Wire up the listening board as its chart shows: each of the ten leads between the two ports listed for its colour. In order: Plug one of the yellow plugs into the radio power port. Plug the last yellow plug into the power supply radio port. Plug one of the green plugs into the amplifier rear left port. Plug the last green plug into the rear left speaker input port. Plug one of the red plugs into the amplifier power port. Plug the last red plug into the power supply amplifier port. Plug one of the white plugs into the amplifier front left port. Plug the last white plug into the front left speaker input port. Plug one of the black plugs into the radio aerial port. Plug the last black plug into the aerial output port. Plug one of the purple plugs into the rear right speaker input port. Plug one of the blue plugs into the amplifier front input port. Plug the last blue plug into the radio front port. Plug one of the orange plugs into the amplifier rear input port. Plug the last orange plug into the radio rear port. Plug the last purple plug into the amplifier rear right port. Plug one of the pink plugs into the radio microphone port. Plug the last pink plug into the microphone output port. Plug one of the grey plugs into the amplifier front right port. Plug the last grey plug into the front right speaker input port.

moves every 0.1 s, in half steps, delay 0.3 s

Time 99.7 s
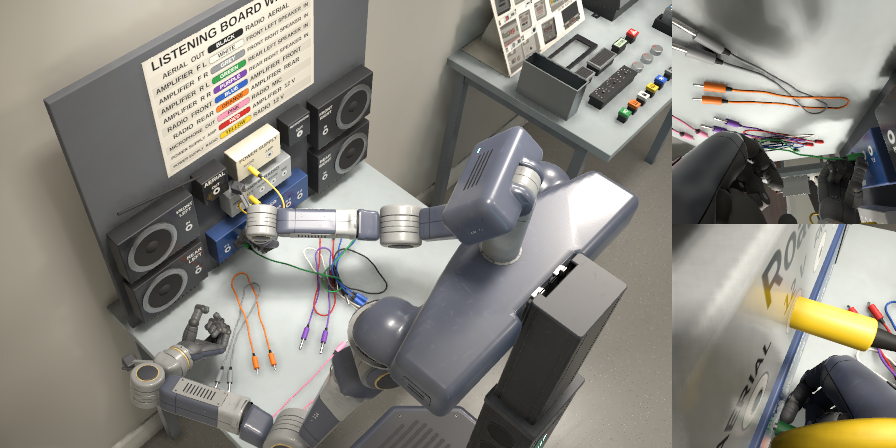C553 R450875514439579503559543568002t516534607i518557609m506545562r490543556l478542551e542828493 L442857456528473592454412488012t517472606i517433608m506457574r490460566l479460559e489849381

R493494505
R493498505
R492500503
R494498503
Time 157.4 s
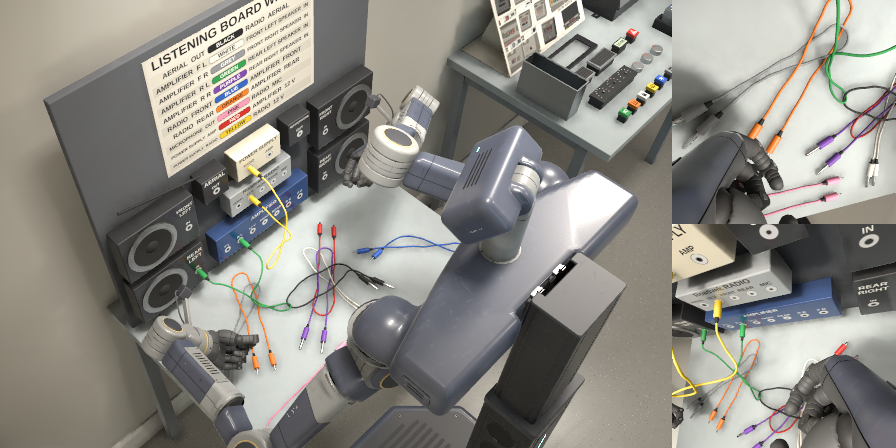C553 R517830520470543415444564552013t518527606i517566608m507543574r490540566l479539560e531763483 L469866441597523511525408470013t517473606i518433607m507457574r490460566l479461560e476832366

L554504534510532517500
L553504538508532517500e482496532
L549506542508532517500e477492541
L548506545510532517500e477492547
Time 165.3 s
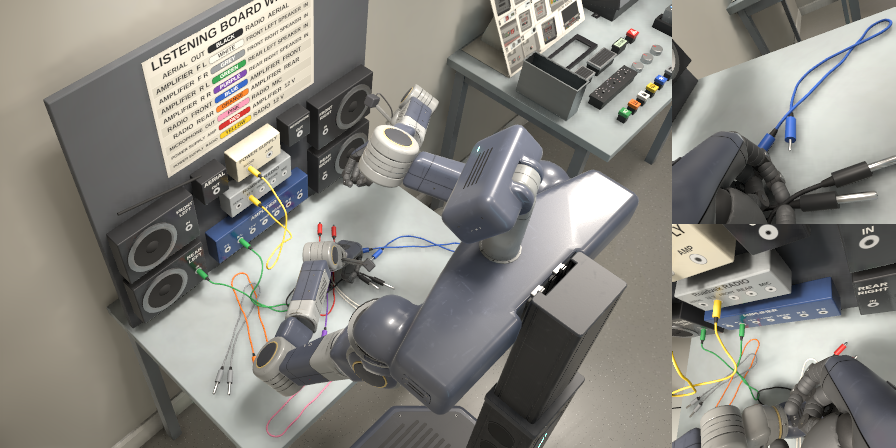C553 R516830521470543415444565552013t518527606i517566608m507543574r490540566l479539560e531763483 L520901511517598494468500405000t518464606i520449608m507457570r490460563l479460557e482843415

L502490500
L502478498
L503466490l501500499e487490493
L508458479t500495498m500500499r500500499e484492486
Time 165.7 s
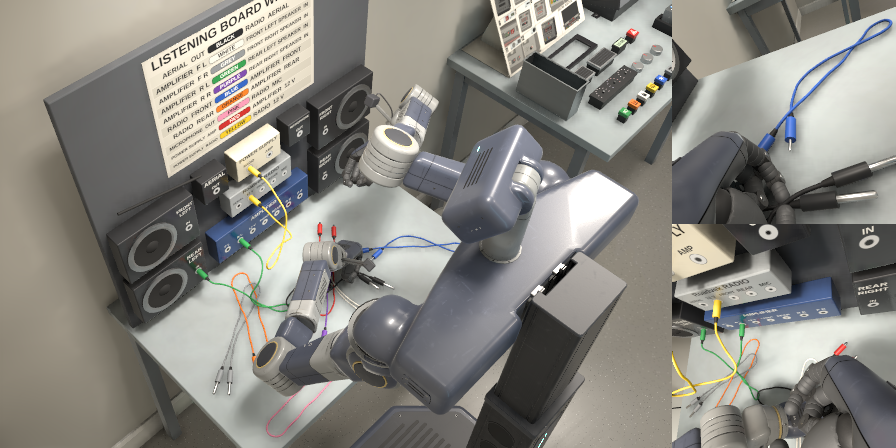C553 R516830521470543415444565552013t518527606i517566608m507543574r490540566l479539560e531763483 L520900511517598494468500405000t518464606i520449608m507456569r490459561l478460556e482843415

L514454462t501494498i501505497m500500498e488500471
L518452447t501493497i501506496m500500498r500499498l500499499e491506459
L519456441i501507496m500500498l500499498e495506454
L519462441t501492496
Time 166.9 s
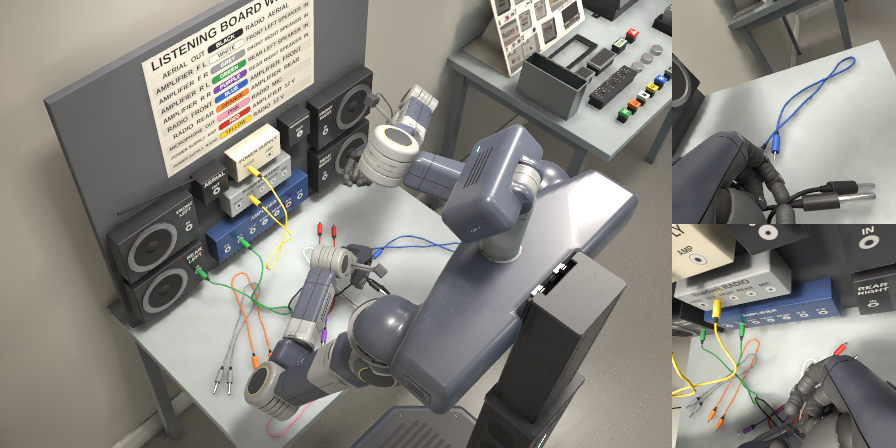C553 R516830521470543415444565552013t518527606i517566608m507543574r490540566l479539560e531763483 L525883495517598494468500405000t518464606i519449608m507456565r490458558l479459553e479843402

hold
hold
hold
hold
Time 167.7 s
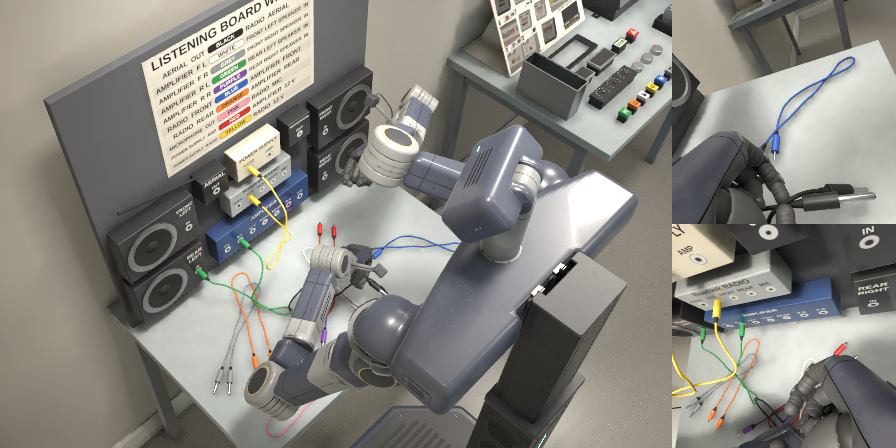C553 R516830521470543415444565552013t518527606i517566608m507543574r490540566l479539560e531763483 L525883494517598494468500405000t518464606i519449608m507455563r490457556l478458551e479843402

L453460411500510500500t502487493i503512492e490474413
L447468412498510500500t502485492i503514491
L441478414498508500500t502483490i503515489
L436486417498508500500t502482489i504516488
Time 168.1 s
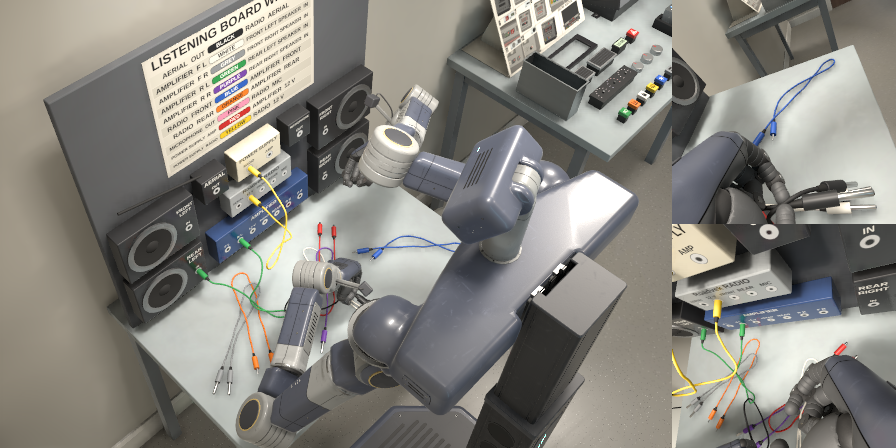C553 R516830521470543415444565552013t518527606i517566608m507543574r490540566l479539560e531763483 L516873476516599494463501407000t518464606i520449608m507455563r490457556l478458551e477841385

L430496420498510500500
L424506424498510498500
L419516431498508498500
L418522437498508500500
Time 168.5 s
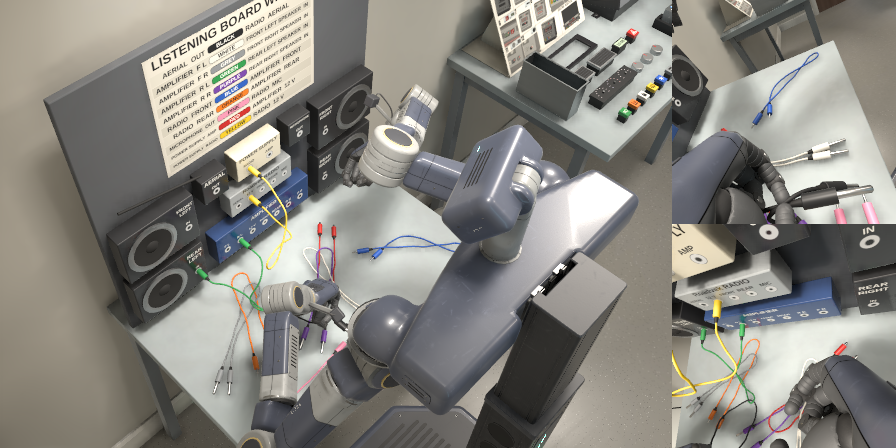C553 R516830521470543415444565552013t518527606i517566608m507543574r490540566l479539560e531763483 L503869458515599493457500410000t518463606i519449607m507455563r490457556l478458551e479835366

L417532446498508500500e501482478
L416540454500508500500t502484491i503515490e495486491
L417550464500508502500t501488494i502511493m500500499r500499499e489494505
L420558471498508502500t501492496i502508495l500500499
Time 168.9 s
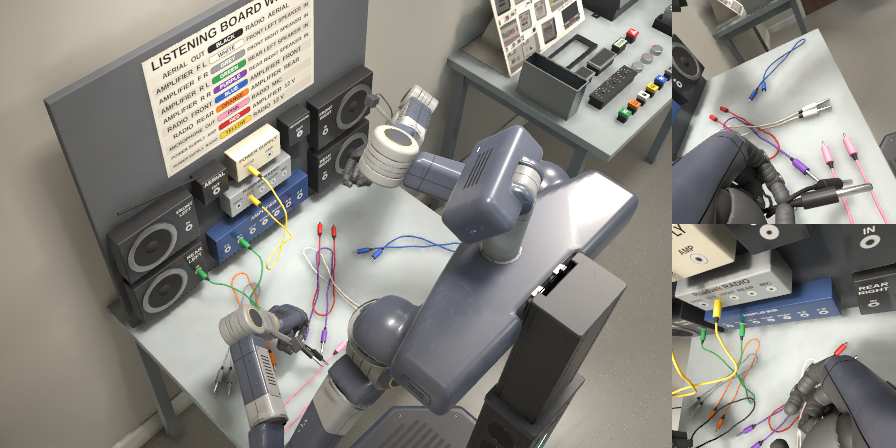C553 R516830521470543415444565552013t518527606i517566608m507543574r490540566l479539560e531763483 L483874442516598492451500413000t518463606i519449607m507455563r490457556l478458551e484830353

L427562479498510500500t501491495i502509494
L436562484500508502500
L454556489500506502500t501488494i502511493
L473548495t502487493i503512492l500500501
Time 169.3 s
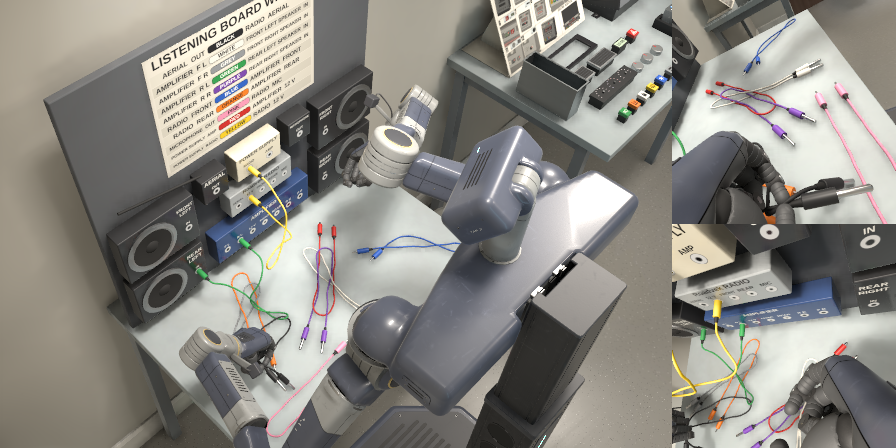C553 R516830521470543415444565552013t518527606i517566608m507543574r490540566l479539560e531763483 L467885435515598491446500416000t518463606i519449608m507455562r490456556l478458550e482830354

L488536499500504502500t502485492i503514491
L494526501t501489495i502510494e492500515
L498514502t501491496i502508495
hold
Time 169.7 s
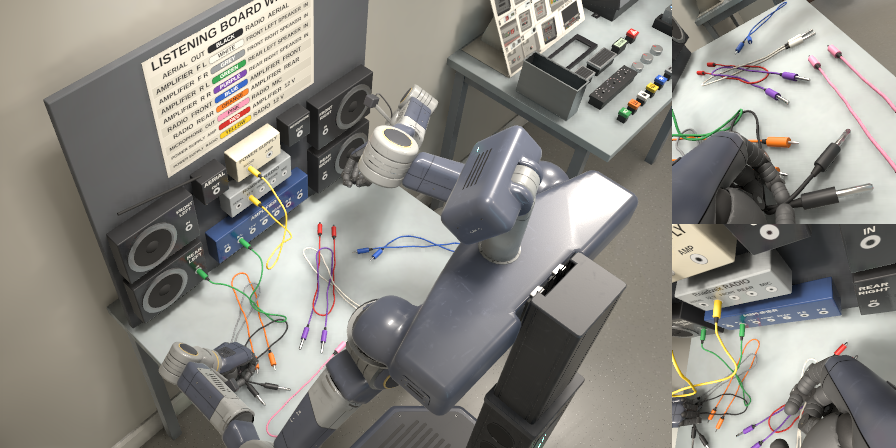C553 R516830521470543415444565552013t518527606i517566608m507543574r490540566l479539560e531763483 L457898433515598490442501418000t518463606i519449608m507455562r490456556l478458551e479832361

hold
hold
hold
hold
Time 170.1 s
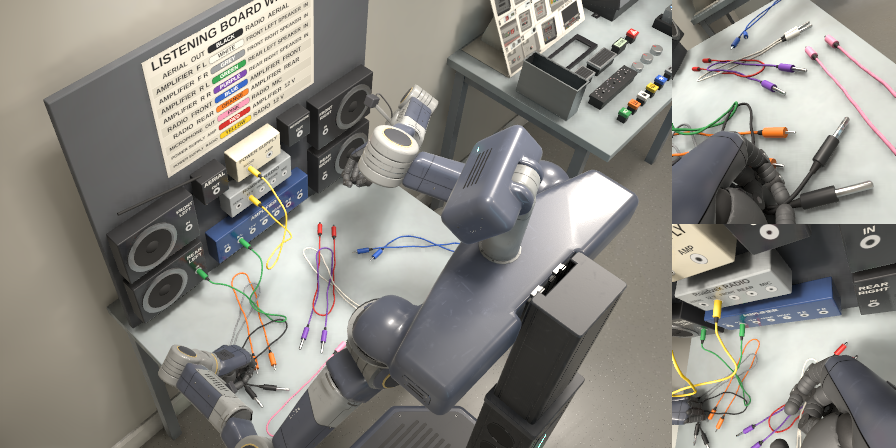C553 R516830521470543415444565552013t518527606i517566608m507543574r490540566l479539560e531763483 L457900434514599490442500419000t518464606i519449608m507455562r490456556l478458551e478832362

hold
L504498502
hold
hold
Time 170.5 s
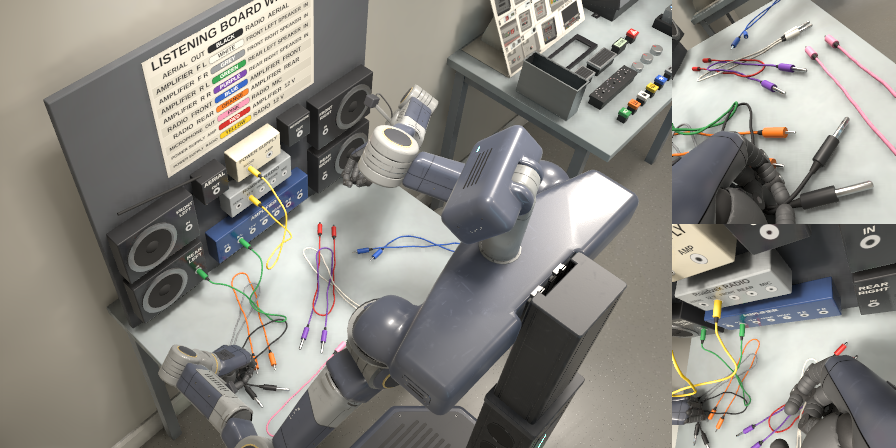C553 R516830521470543415444565552013t518527606i517566608m507543574r490540566l479539560e531763483 L457900434514599490442500419000t518464606i519449608m507455562r490456556l478458551e478832362

L502498500
Lm500500501
Lt501495498i501503497m500500502r500502502l501500501
Lt500503500i499492499m500501507r500501503l501502505
Lt500508500i498486500m499501510r500502508
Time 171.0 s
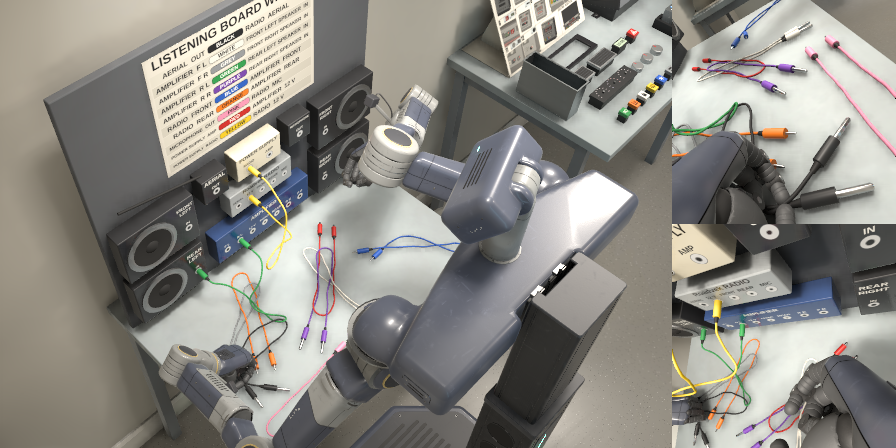C553 R516830521470543415444565552013t518527606i517566608m507543574r490540566l479539560e531763483 L457900434514599490442500419000t518464606i519449608m507455562r490456556l478458551e478832362

Lt500510500i498486500r500501505
Lm500500505l500500502
Lt500502500i500497500m500500502r500500502l500500502
hold
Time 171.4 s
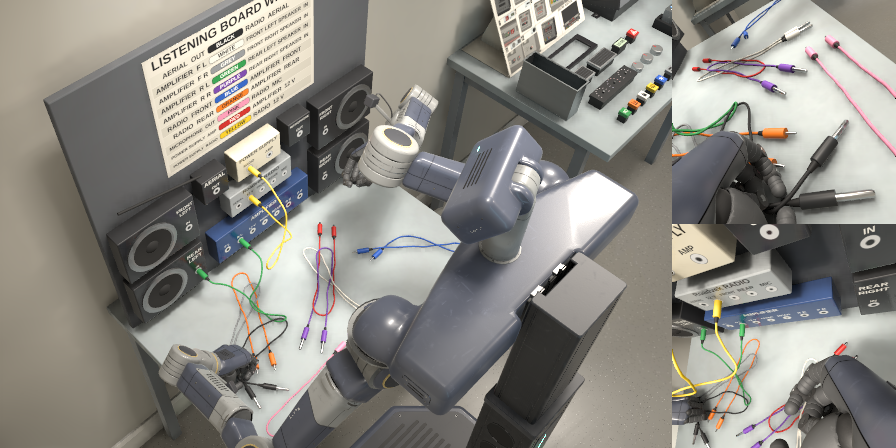C553 R516830521470543415444565552013t518527606i517566608m507543574r490540566l479539560e531763483 L457900434514599490442500419009t518470606i518436607m506456572r490459562l478460556e478832362

Lr500500502l500500502
hold
Lr500501501
Lr500501501l501501501
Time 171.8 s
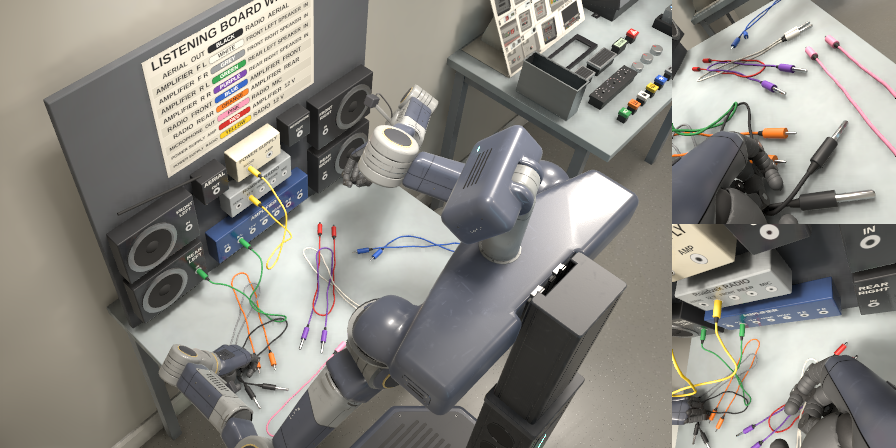C553 R516830521470543415444565552013t518527606i517566608m507543574r490540566l479539560e531763483 L457900434514599490442500419013t518472606i518433607m506456574r490459564l478460558e478832362

L502496500
L504484500
L504468502
L507454505
L511442509
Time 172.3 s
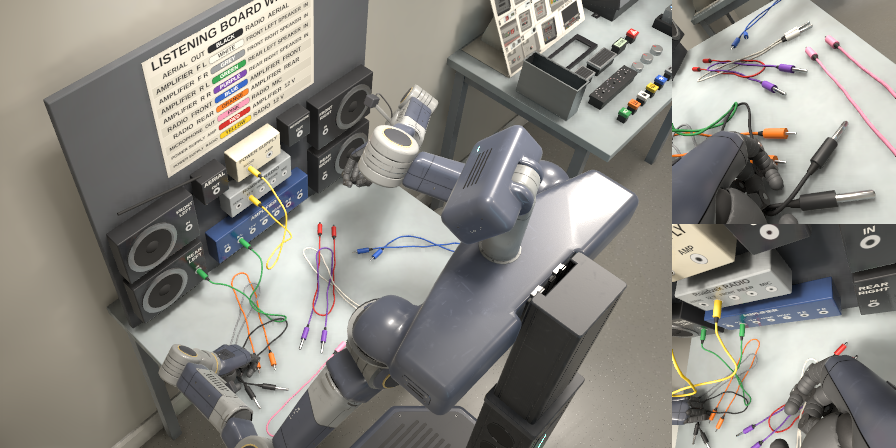C553 R516830521470543415444565552013t518527606i517566608m507543574r490540566l479539560e531763483 L457899434514599490442500419013t518472606i518433607m506456574r490460566l479461559e478832362

L516432514e487478491
L520430518e485476494
L516456512
L506484503
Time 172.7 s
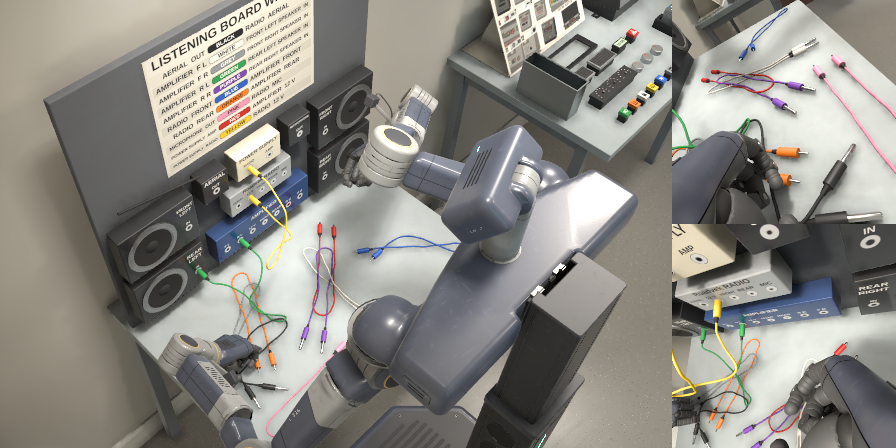C553 R516830521470543415444565552013t518527606i517566608m507543574r490540566l479539560e531763483 L458889435514599490442500419013t518472606i518433607m506456574r490460566l479461559e478830360

hold
hold
R494522503505510487500
R487546506509518475500
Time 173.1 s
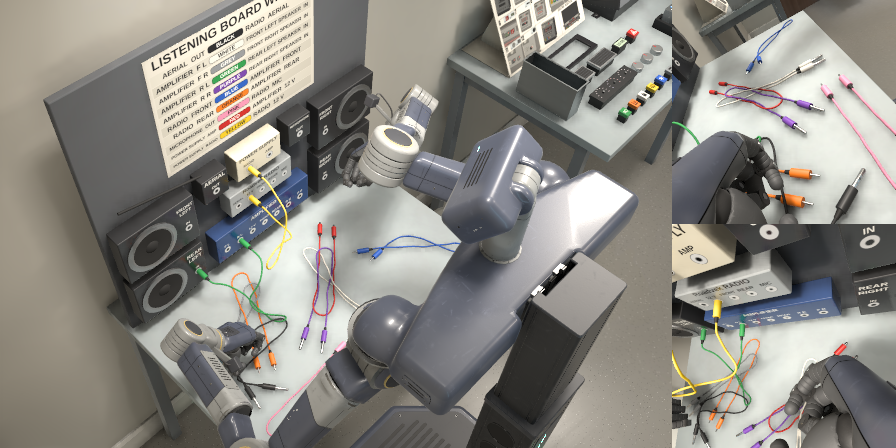C553 R516830521470543415444565552013t518527606i517566608m507543574r490540566l479539560e531763483 L460881437514599490442500419013t518472606i518433607m506456574r490460566l479461559e476826359

R483554506509520471500
R483554506509520471500e490526463 L507500505
R485554506513520472500 L526502531500492500500
R485554506515520476500 L550504561500486500500
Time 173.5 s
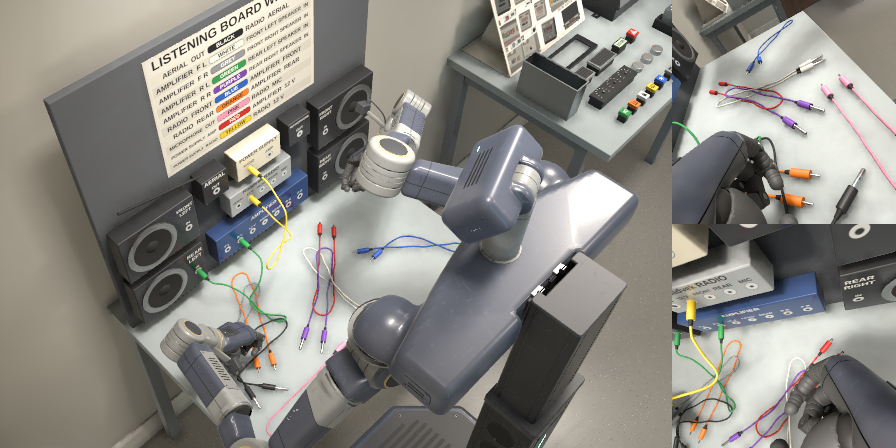C553 R514837522469550419457569559013t518527606i517566608m507543574r490540566l479539560e529766479 L460881437514599490442500419013t518472606i518433607m506456574r490460566l479461559e476826359

R487554506524514483500 L561506575500482500500e499520526
R487554506533508490500 L566508581500480500500e498518531
R488554503536508494500 L566508581500480500500e498520534
R488556501536508494500 L566508581500480502500e497522541
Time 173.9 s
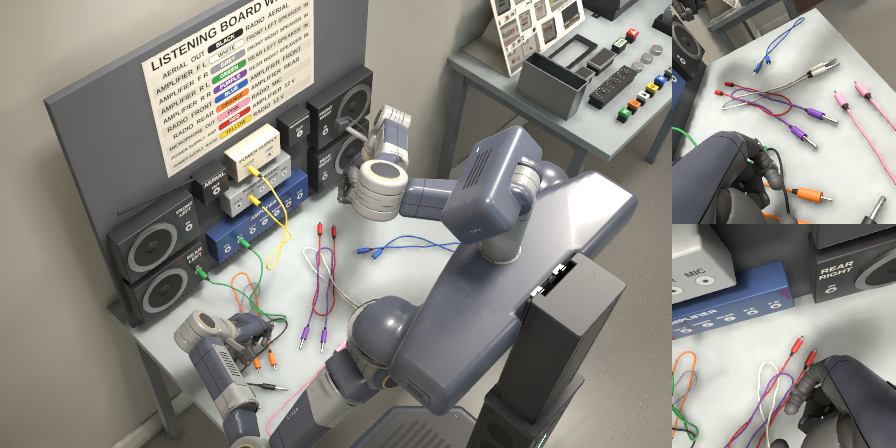C553 R510849523469564429480568570013t518527606i517566608m507543574r490540566l479539560e527772471 L467882446515598491448500415013t518472606i518433607m506456574r490460566l479461559e476829361

R490558501537506493500 L566510581500478502500e497522545
R492558503538506495500 L566514581502480500500e498522551
R494556503538508495500 L561522573502482500500
R498556500537508493500 L550528561500486500500
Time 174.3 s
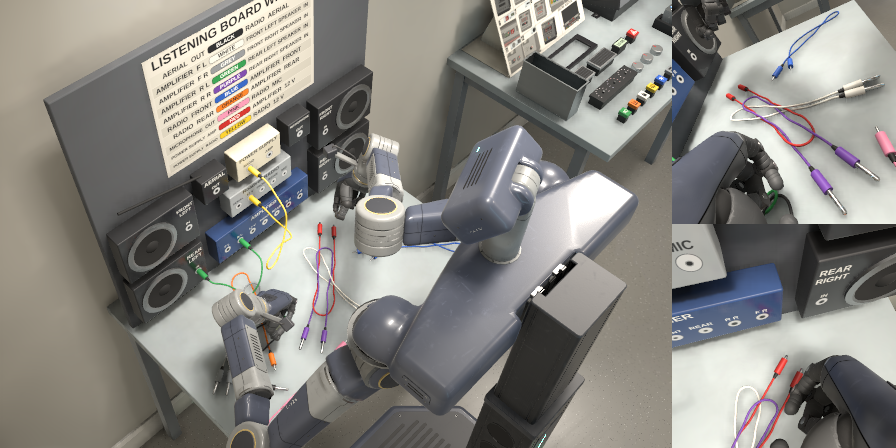C553 R506862525470581450487548587013t518527606i517566608m507543574r490540566l479539560e527781457 L481884464516598493461499408013t518472606i518433607m506456574r490460566l479461559e475833368

R500558498537506493500e531560440 L530518535
R502558498536506496500e532556450 L511506511502496502500
R502560498532506496500e530554464 L500500498502498502500
R502558498526504497500e523544477
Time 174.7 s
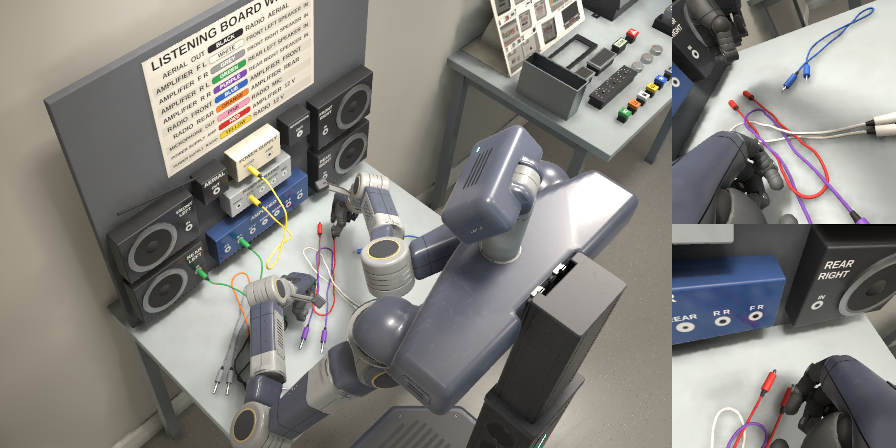C553 R505876527472593477494522597013t518527606i517566608m507543574r490540566l479539560e532795442 L492889479517598494472499404013t518472606i518433607m506456574r490460566l479461559e475838379

R502536500516502498500e511524493
R502512500e502506500 L502500502
Re498498502
hold
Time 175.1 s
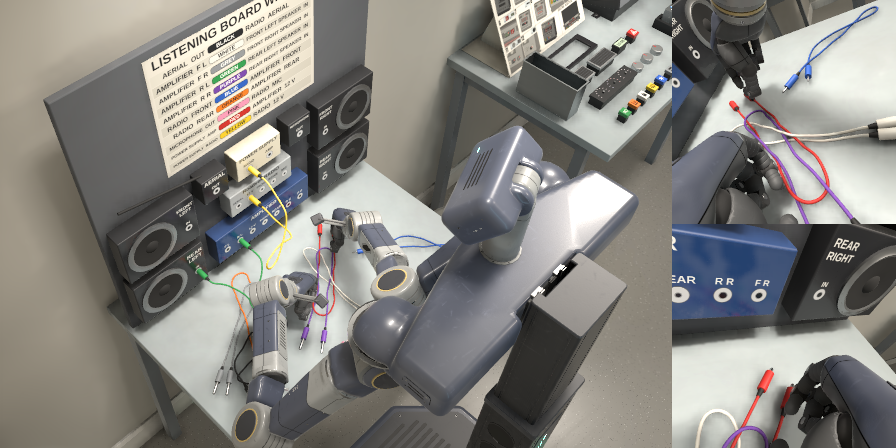C553 R505888527474597498497501600013t518527606i517566608m507543574r490540566l479539560e538806434 L493889479517598496473500404013t518472606i518433607m506456574r490460566l479461559e476839380

hold
hold
R504500502
hold
R504500502
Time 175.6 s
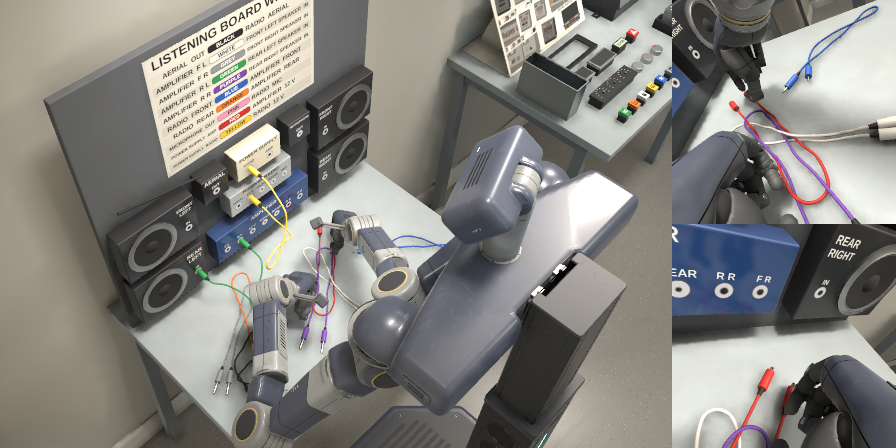C553 R505889527474597499497500600013t518527606i517566608m507543574r490540566l479539560e539806433 L493889479517598496473500404013t518472606i518433607m506456574r490460566l479461559e476839380

hold
hold
R490514503500502500500 L516518502500502500500
R479528507500504500500 L527538503500506500500
R477534507500506500500 L523544503
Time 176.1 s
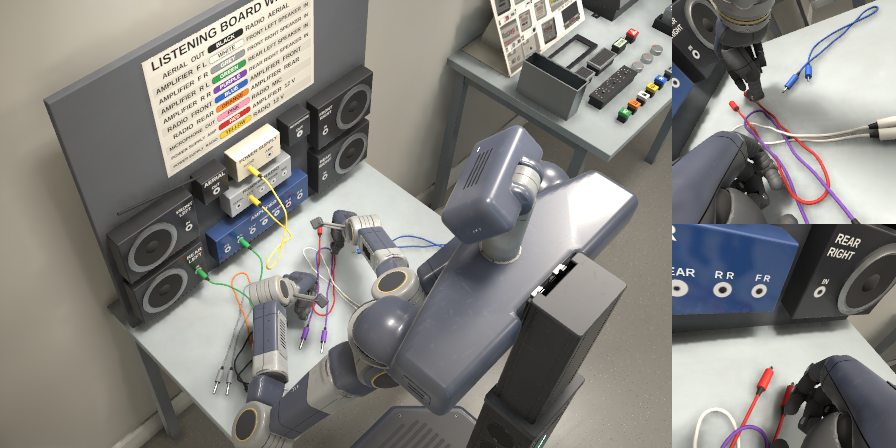C553 R505889527474597499497500600013t518527606i517566608m507543574r490540566l479539560e539807433 L493889479517598496473500404013t518472606i518433607m506456574r490460566l479461559e476839380

R480534504 L512538503498504500500
R490528501500502502500 L508528501
R498524500 L504518500
R502518500500502500500 L502508500
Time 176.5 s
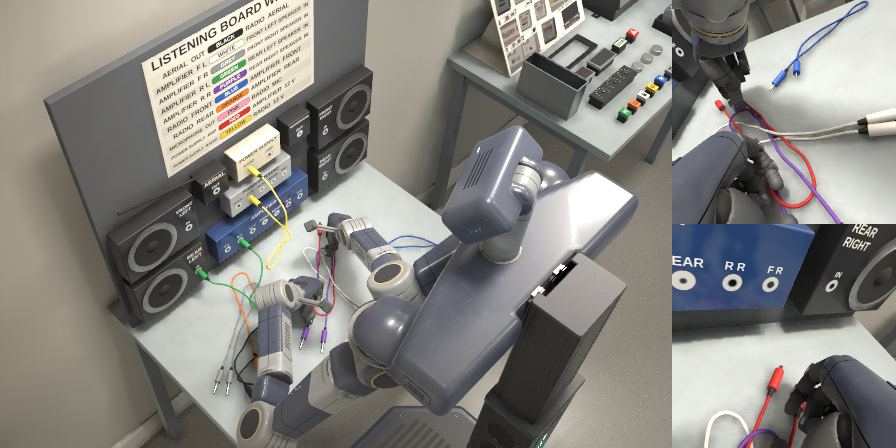C553 R501895528475597500501500600013t518527606i517566608m507543574r490540566l479539560e536807439 L496897480517598495470500404013t518472606i518433607m506456574r490460566l479461559e479842382

R502514500 L502506498
L500504498
R502502502
Lt499501501
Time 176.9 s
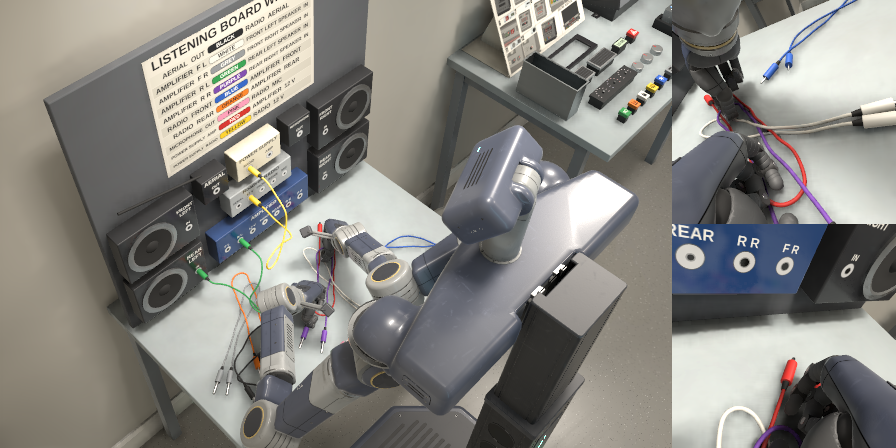C553 R500900528474597500502500600013t518527606i517566608m507543574r490540566l479539560e536810440 L497900480517598494469499405012t518472606i518433607m506456574r490460566l479461559e479842382

hold
Rt500501501 Li499501501
Lt498502501
hold
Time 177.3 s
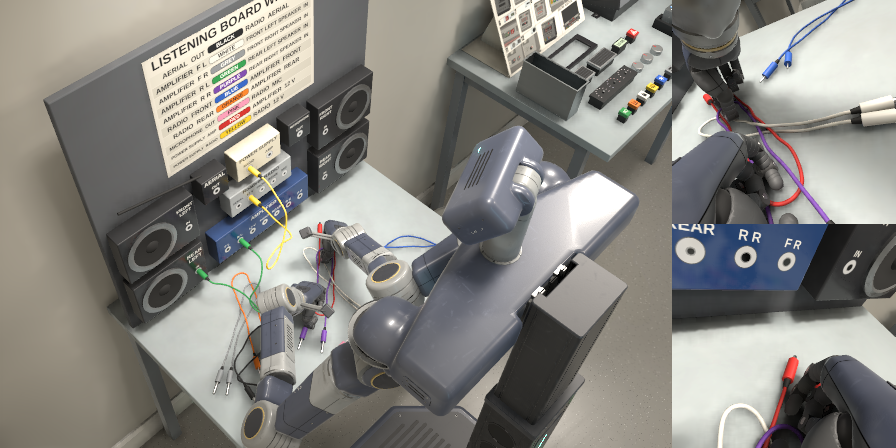C553 R500901528474597500502500600013t517527606i517566608m507543574r490540566l479539560e536810440 L497901480517598494470499405012t518472606i518433607m506456574r490460566l479461559e480843382

R502502502500500500500t500505500i501495500 Lt500496500i501505500
hold
Rt501500500i500495500 Li501505500
Rt500499500i500495500 Lt500497500i500505500
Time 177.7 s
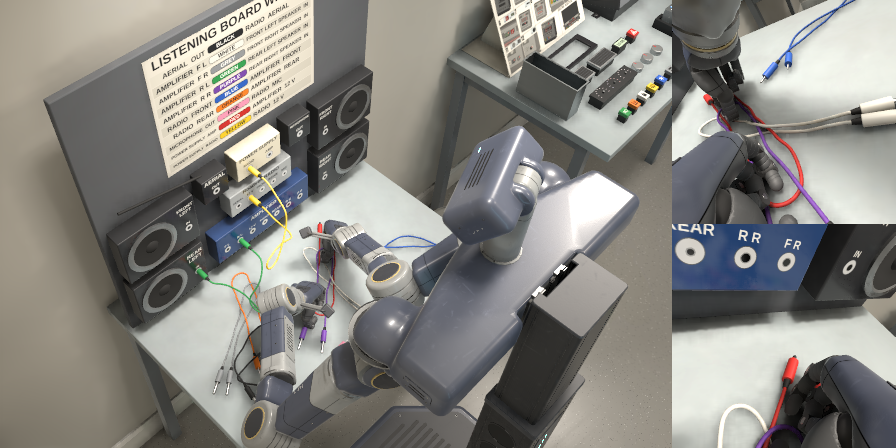C553 R500901528474597500502500600013t517527606i517566608m507543574r490540566l479539560e536810440 L497901480517598494470499405013t517473607i517434608m506456574r490460566l479461559e480843382

Ri500495500 Li500505500
Ri501495500 Lt500498500i500505500
R504502500i500495500 Lt500497500i501505500
Ri500495500 Lt500497500i501505500
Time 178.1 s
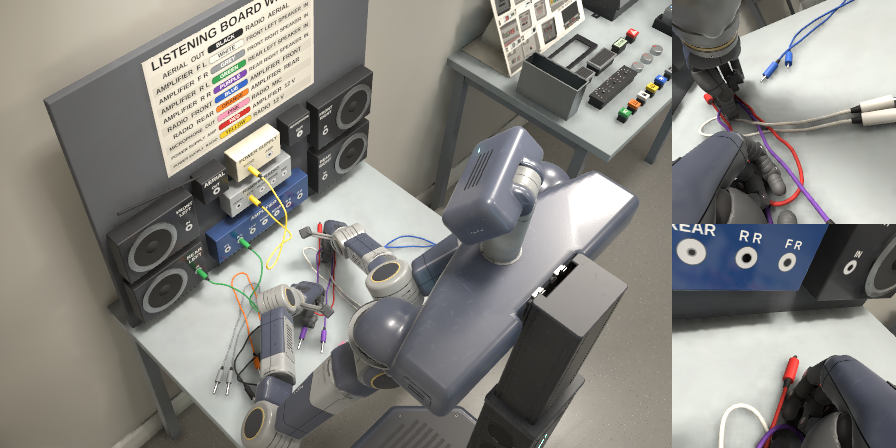C553 R499901528474597500502501600009t517528606i518560608m507543574r490540566l479539560e536810441 L497901480517598494470499405005t518468606i518440608m506456574r490460566l479461559e480843382

Ri501495500 Lt500497500i501505500
Ri501495499 Lt500497500i500505499
Ri501495499 Lt500497500i500504499
Rt500503499i500498498 Lt500496500i501505499
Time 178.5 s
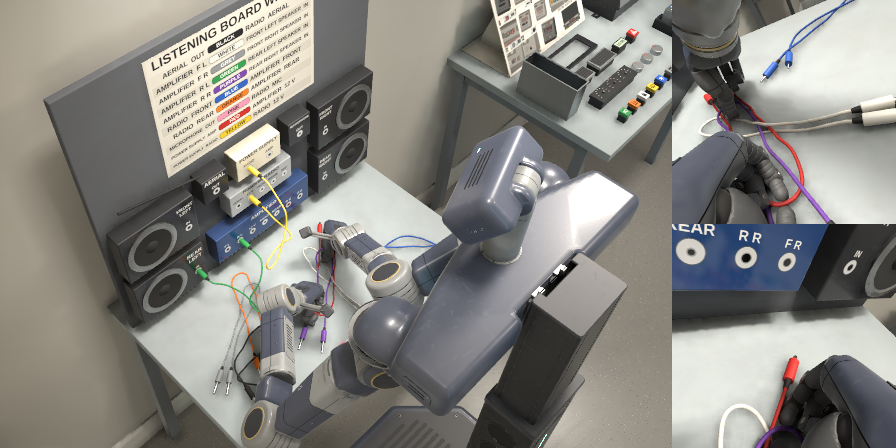C553 R499901528474597500502501600006t517528606i519554608m507543574r490540566l479539560e536810440 L497901480517598494470499405000t518465606i519446608m506456574r490460566l479461559e480843382

Rt500500501i500499500 Lt500496500
R504502502t500503501i500499500 Lt500499499i500501499
Rt501506498i502493496m500500499r500500499l500500499 Lt501492495i501508494m500500499r500500499l500500499
Rt501514494i503487490m500500497r500500497l501500497 Lt502485491i503514489m500500497r500500497l500500497
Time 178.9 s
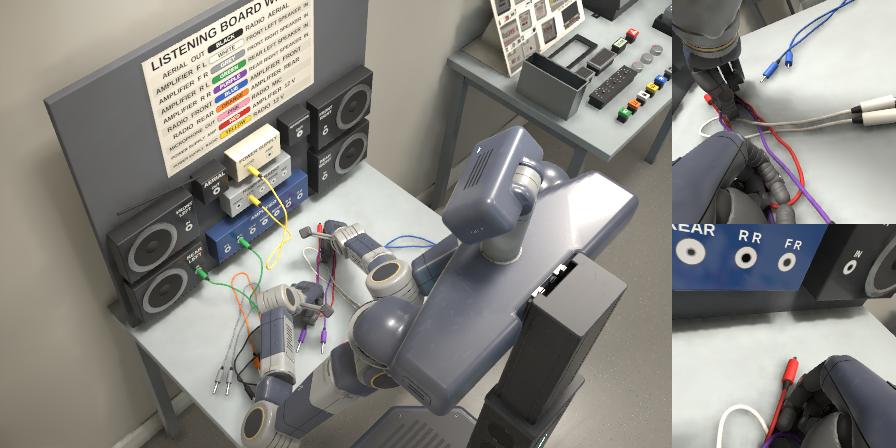C553 R499901528474597500502501600003t517528606i520549607m507543574r490540566l479539560e536810440 L497901480517598494470499405000t518463606i519449608m506456574r490460566l479461559e480843382

Rt502518491i504485487 Lt502482489i503517487l501500497
Ri503486489m500500497r500500497l501501497 Lm500500497r500500497
Rm500500497r500500497 Lm500500497r500500497l501499498
Rt502514493i503487490m500500497r500500497l500500498 Li503516488m500500497l501500498
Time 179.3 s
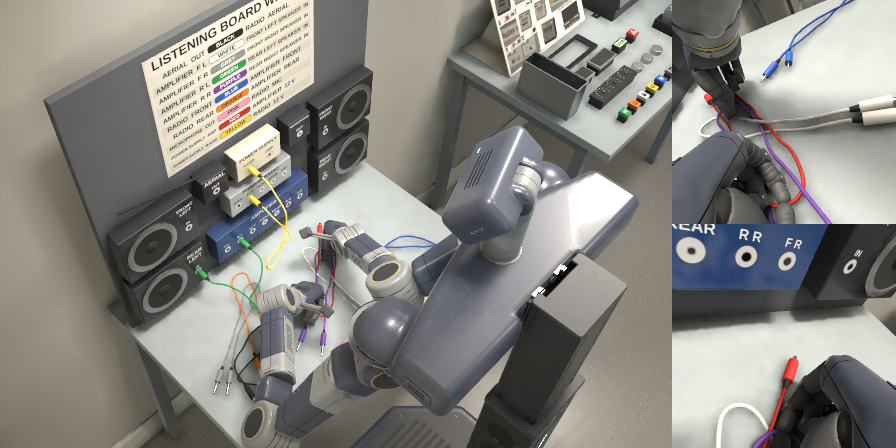C553 R499901528474597500502501600000t518534605i520545605m507544572r490540564l479539558e536810440 L497901480517598494470499405000t518463606i520450607m506456572r490460564l479461557e480843382

Rm500500497r500500497l500500498 Lm500500497r500500497l500500498
Rt502514492m500500497l500500498 Lm500500497l500500498
R504496502m500500497r500501497l500501498 L504496500m500500497r500499497l500500498
R511488509500504500500m500500497l500501498 L502488498m500500497l500499498
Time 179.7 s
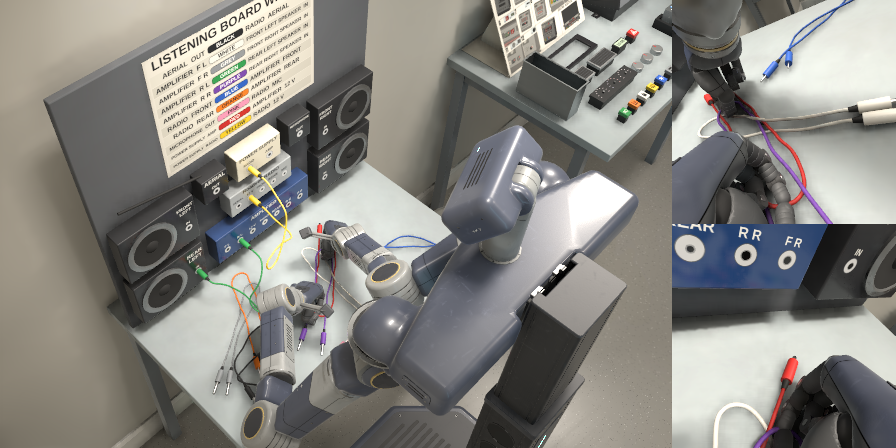C553 R500901529474597500502500600000t518536605i520545606m507544568r490540561l479540555e536810440 L497901480517598494470499405000t518462606i520450607m506456569r490460561l479460555e480843382

R518480516500508500500m500501498l500501498 L499478494m500500497e491490491
R529478527500512500500m500501498r500501499 L498472484t501487493i502512492m500499498r499499498l500499499e490488483
R543478537500516500500l500501499 L497470474t500492496i501508495m500499498l500499499e495488474
R554482548500518500500r499501499 L495472462r500499499e502490464
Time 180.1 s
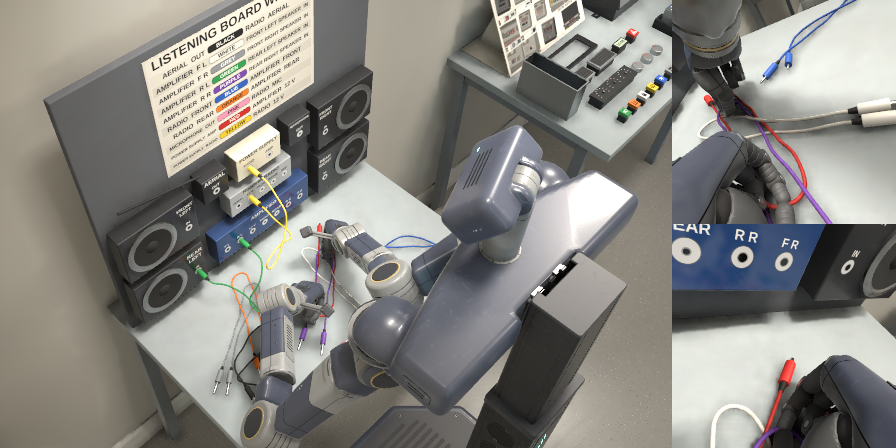C553 R500900529474597500503500600000t518536605i520546606m507544565r490541558l479541552e536810440 L497900480517598494470499405000t518462606i520450607m506456565r490459558l479460552e479842382

R563484557500520500500r499501499 L493476457r500498499l500499499e505490459
R565488559500522500500r500501499 L493482461t501491495e504490463
R561490555500522502500 L494488470t501490494i501510493
R554494548500518500500r500501500 L498494484t500491495i500508494m500500501
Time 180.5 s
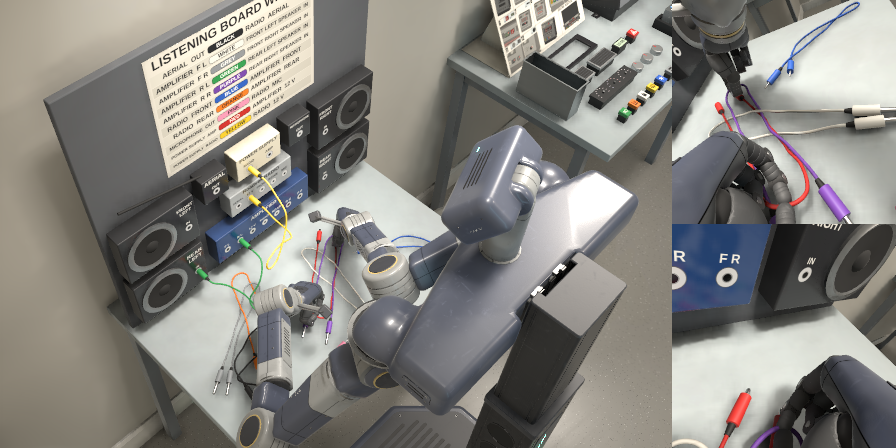C553 R509896537475597503514500599000t518536605i520546606m507545563r490542556l478542551e534807444 L496894474517598494470500405000t518463606i521450608m506455562r490458556l478459551e479840376

R541496535500514500500
R522498517
hold
hold
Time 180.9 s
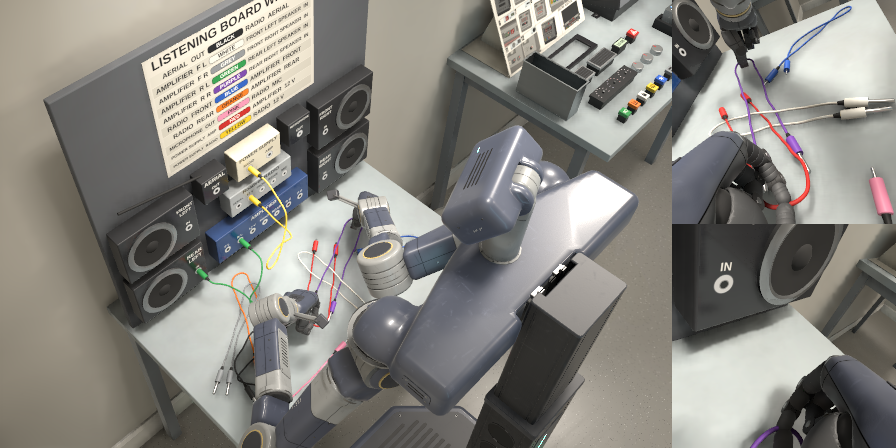C553 R521894549475597507529500596000t518536605i520546606m507545563r490543556l478542551e531808452 L494891468517598494470500405000t518463606i520450608m506455562r490457555l478458550e480838370

hold
hold
hold
hold
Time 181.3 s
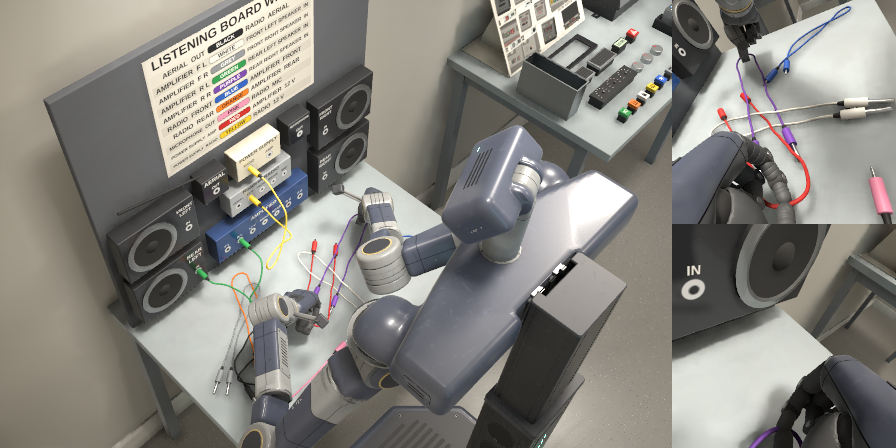C553 R524893552475597508532500595000t518536605i520546606m507545563r490543556l478542551e531808453 L494891468517598494470499405000t518463606i520450608m506455563r490457555l478458550e480838370

hold
R519500520e496502521 L497500478
R537500540 L491502455
R551502558 L482504436
